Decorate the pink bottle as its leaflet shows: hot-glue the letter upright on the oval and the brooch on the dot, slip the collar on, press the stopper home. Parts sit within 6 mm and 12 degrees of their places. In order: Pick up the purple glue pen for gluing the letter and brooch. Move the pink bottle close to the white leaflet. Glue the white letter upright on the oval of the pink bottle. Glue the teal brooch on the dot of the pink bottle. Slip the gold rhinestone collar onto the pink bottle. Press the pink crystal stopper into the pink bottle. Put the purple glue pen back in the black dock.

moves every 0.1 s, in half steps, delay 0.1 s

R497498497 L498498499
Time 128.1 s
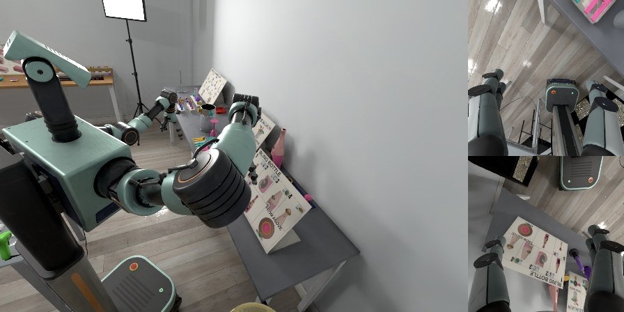C537 R513624389500600500415500553126t500425646i512574647m488574647e497566311 L422685537500600500585500447126t500575645i512426647m488426647e382652473

R497496497 L498496499
R497490497e499486504 L498488499e502488501
R496480499e499476504 L497478497e500478500
R496468499e500466503 L496468499e500468500
R497460497e500458503 L496462499e500460500
R498452499e496452505 L497454500e500454503
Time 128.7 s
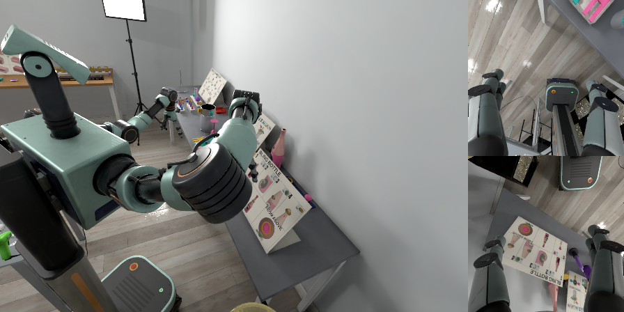C537 R513621389500600500415500553126t500425646i512574647m488574647e496563310 L422681537500600500585500447126t500575645i512426647m488426647e382648473

R498446499e491444505 L498446499e502452504
R496448499e491444505 L497448497e503452503
R496452499e497450503 L498452499e502454501
R497458497e502456504 L498458499e500456500
R498456499e500454503 L498454499e502454501
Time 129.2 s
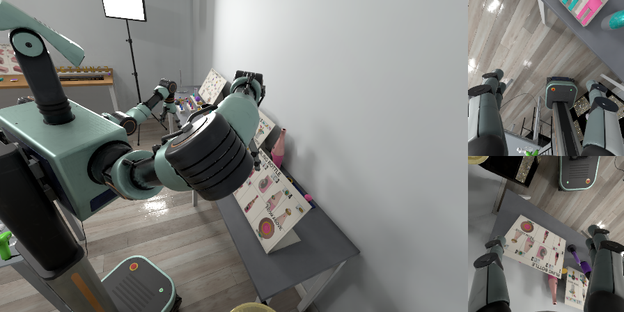C537 R513608389500600500415500553126t500425646i512574647m488574647e495550311 L421669537500600500585500447126t500575645i512426647m488426647e382637473

R498456499e499452504 L497454497e500454503
R497456497e500454503 L496456499e500454500
R497454497e500454503 L496456499e499454502
R496452499e497450503 L497454500e502452501
R497454497e499450504 L498454499e502452501
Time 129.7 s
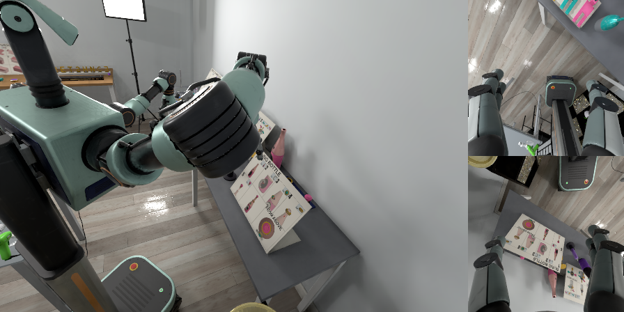C537 R513597389500600500415500553126t500425646i512574647m488574647e495539311 L421658537500600500585500447126t500575645i512426647m488426647e382626473

R497458497e502456504 L497458497e500454500
R498456499e500454503 L497456497e500454500
R498454499e496450505 L498452499e502452501
R496454499e496452505 L497454500e500454503
R494458498e500456503 L496460499e500458500
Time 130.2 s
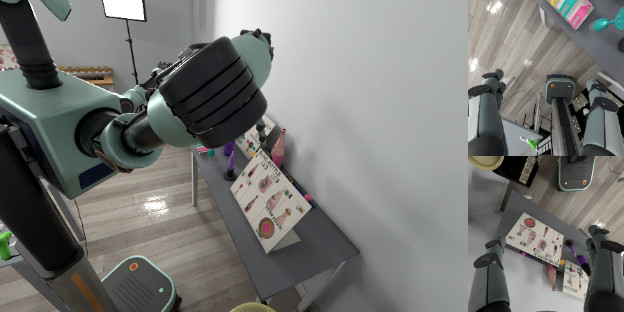C537 R513585389500600500415500553126t500425646i512574647m488574647e495528311 L422646537500600500585500447126t500575645i512426647m488426647e382614473

R496458499e500456503 L496458499e500456500
R497456497e500454503 L498454499e502454501
R497458497e499456504 L498456499e502456501
R497458497e499456504 L497458497e502458501
R498456499e499454504 L496456499e500456500
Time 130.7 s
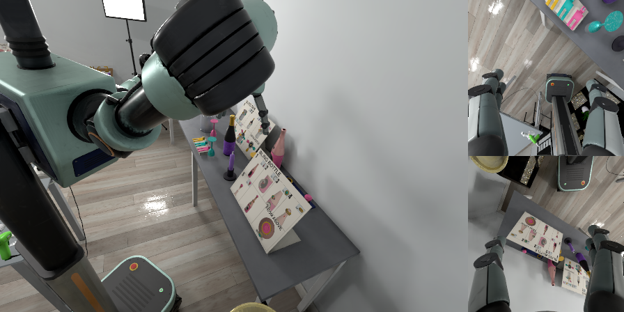C537 R513575389500600500415500553126t500425646i512574647m488574647e495517311 L422636537500600500585500447126t500575645i512426647m488426647e382604473

R497458497e500454503 L496458499e500456500
R496458499e500454503 L496458499e502454501
R496456499e500454503 L497458497e500454500
R497458497e503456503 L497460497e500454500
R497466497e509464502 L498466499e500456500
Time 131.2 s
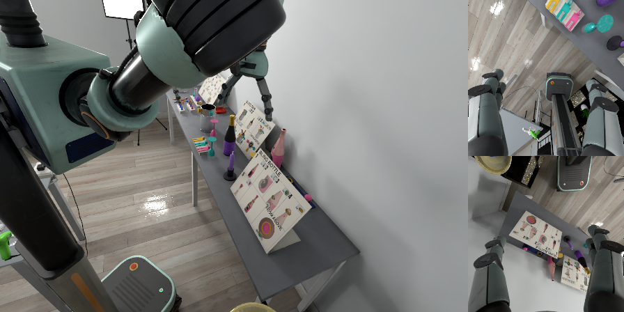C537 R513564389500600500415500553126t500425646i512574647m488574647e495506311 L422625537500600500585500447126t500575645i512426647m488426647e382593473

R497478497e507474503 L498478499e500470500
R497486497e502484504 L498486499e500482500
hold
hold
hold
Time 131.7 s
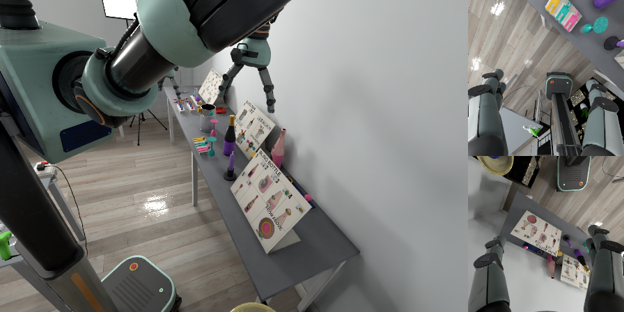C537 R513559389500600500415500553126t500425646i512574647m488574647e497501310 L422620537500600500585500447126t500575645i512426647m488426647e382587473

hold
R501496498501500498500
R510494500504500498500
R519492502507498495500
R529490503509498492500
R537488505512498492500
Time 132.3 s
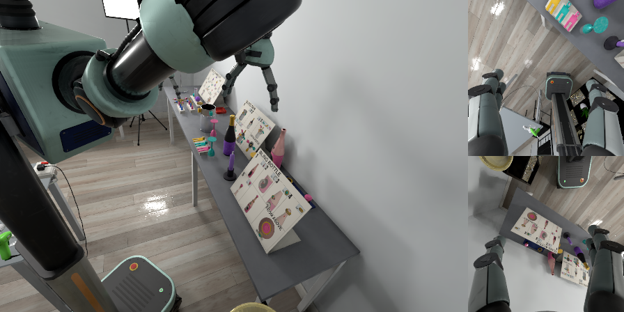C537 R516558390502600503415500552126t500425646i512574647m488574647e498503310 L422620537500600500585500447126t500575645i512426647m488426647e382587473

R546486507515498491500
R556484507516498490500
R563484505516498487500
R569484504517500485500
R574486504517502485500
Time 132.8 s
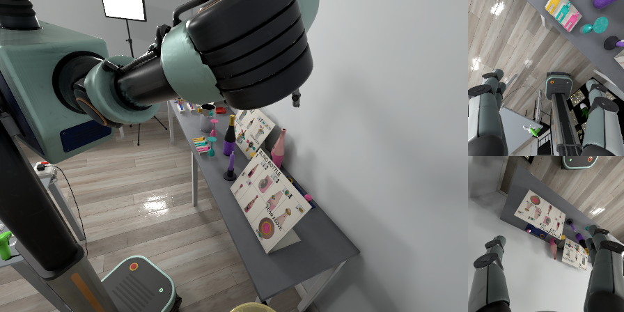C537 R531555392510598517414500551126t500425646i512574647m488574647e504514307 L422620537500600500585500447126t500575645i512426647m488426647e382587473

R581488502520502485500
R585494500520504485500
R588500499519506487500
R591508499516508487500
R588514499514508489500 L496498499
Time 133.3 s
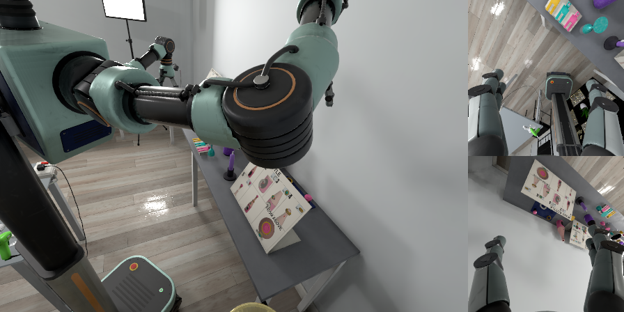C537 R554554394522592532416501554126t500425646i512574647m488574647e512533308 L422620537500600500585500447126t500575645i512426647m488426647e382587473

R582522500513510490500e529582534
R581532502511512493500e527590543
R575542506508512493500e526586554
R568552511505510497500e521580560
R557558518503510500500e517578568
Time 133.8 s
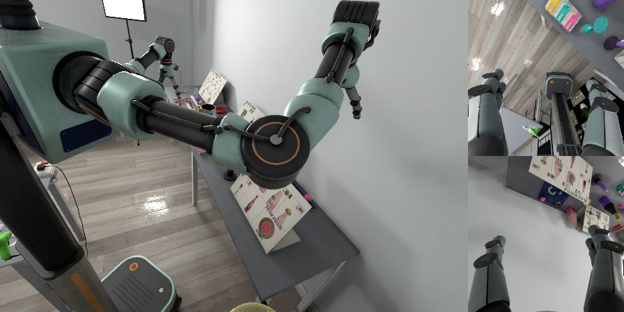C537 R577562395530587539421500561126t500425646i512574647m488574647e519553318 L422620537500600500585500447126t500575645i512426647m488426647e382587473

R548564526502508501500
R538566533497506503500
R528570538496506505500
R517568545493504505500
R508566548492502507500
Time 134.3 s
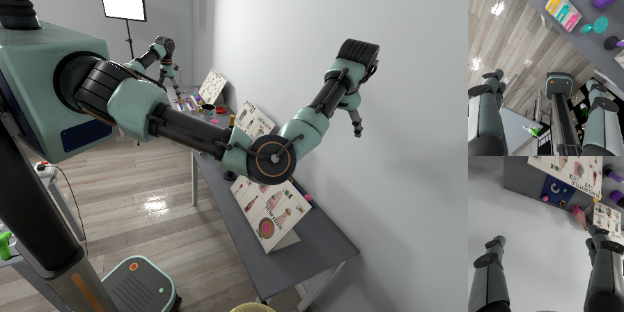C537 R588579404529588537424497565126t500425646i512574647m488574647e522570336 L422620537500600500585500447126t500575645i512426647m488426647e382587473

R500562551492500507500
R491558552491498505500
R486552553491498505500
R481544549491496505500
R479538545491496505500
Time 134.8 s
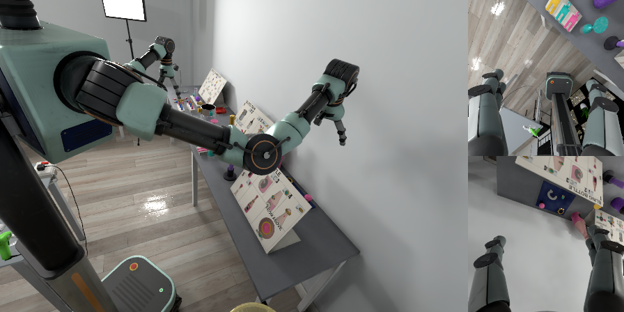C537 R588595417523593530424498565126t500425646i512574647m488574647e520579355 L422620537500600500585500447126t500575645i512426647m488426647e382587473

R479532542491496505500
R481524536493496505500
R482518529495496503500
R484514520496496502500
R486508514497498500500
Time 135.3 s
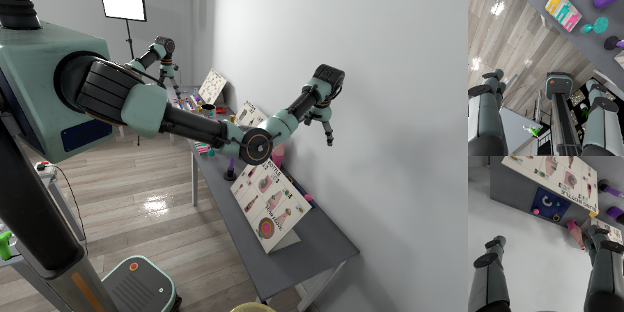C537 R584603426518595525421499562126t500425646i512574647m488574647e517582367 L422620537500600500585500447126t500575645i512426647m488426647e382587473

R489502507
R494498501
hold
hold
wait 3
R493494497
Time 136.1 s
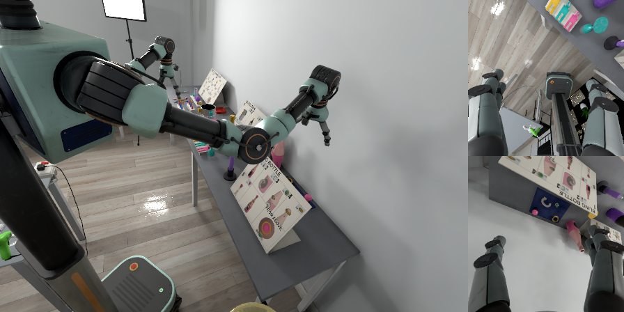C537 R583604428517596524421499561126t500425646i512574647m488574647e516583369 L422620537500600500585500447126t500575645i512426647m488426647e382587473

hold
hold
hold
R486508504499514504500t500503500i500497500m500497500 L486512511502506488500t500497500i500504500m500504500
R474520513501530508500t500512500i500488500m500488500 L471526526505512478500t500488500i500512500m500512500
R456534519501548514500 L450530539508518465500t500488500i500512500m500512500
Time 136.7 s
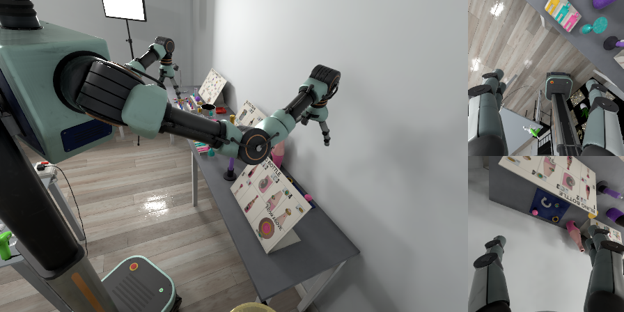C537 R582604428517596523423498564126t500426646i512573647m488573647e516583369 L422620538502600500584498446126t500574646i512427647m488427647e380588473

R444540521503560515500t500510499i500490499m500490499 L437522546512522453500t500490500i500511500m500511500
R434548518505572519500t500507499i500490499m500490499 L420522551523526446500t500493500i500511500m500511500
R426552518506578521500t500506500i500489500m500489500 L410524551534530445500t500494500i500511500m500511500
R426552518505582522500t500506500i500488500m500488500 L407524545546528447500t500494500i500511500m500511500
R425552519505586522500t500506500i500487500m500487500 L405524544555524452500t500494500i500511500m500511500
